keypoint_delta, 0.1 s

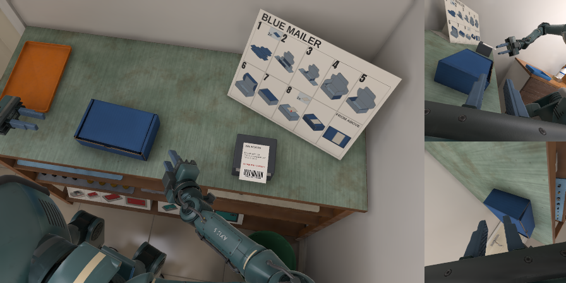R -106 870 326, -38 46 80, -40 70 -59, 27. L -496 867 441, 98 0 -22, -21 -22 -95, 30. Base. Camera 984, 1 92 40, 100 -1 0

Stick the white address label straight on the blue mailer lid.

R515514481524476514522491520 L500501500500499500500499500 B500500500
